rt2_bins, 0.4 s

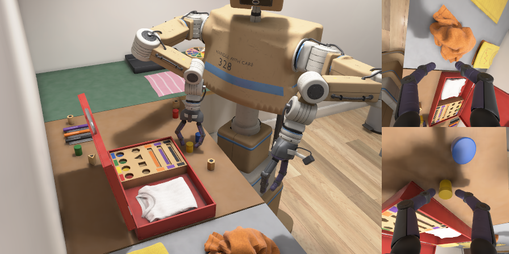R 280 -87 37, 23 11 -97, -44 90 0, 40, tips 0 -28 146, 0 28 146. L 452 352 186, 43 -4 -90, 89 -10 44, 40, tips 0 28 146, 0 -28 147. Base. Camera 1200 677 905, -64 -53 -55, -64 77 1

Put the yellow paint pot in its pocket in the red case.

0 128 128 128 128 128 128 200 128 132 128 128 125 128 128 128 128 128 128 128 175 128 128 128 128 128 128 128 128 128
